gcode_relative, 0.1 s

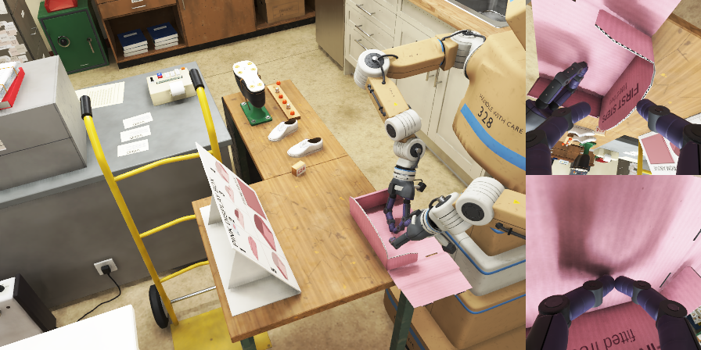R 395 2 23, 35 42 -84, -16 91 39, 0, tips 0 -7 146, 0 8 146. L 446 101 136, 8 -57 -82, 90 40 -19, 46, tips 0 32 146, 0 -31 146. Base. Camera 930 716 1026, -17 -73 -67, -94 31 -10

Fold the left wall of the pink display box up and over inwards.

T1 G91 G1 X-0.3 Y-0.3 Z-3.7
T2 G91 G1 X-6.5 Y10.0 Z-1.4 A-0.8 B2.2 C3.2 S45.6
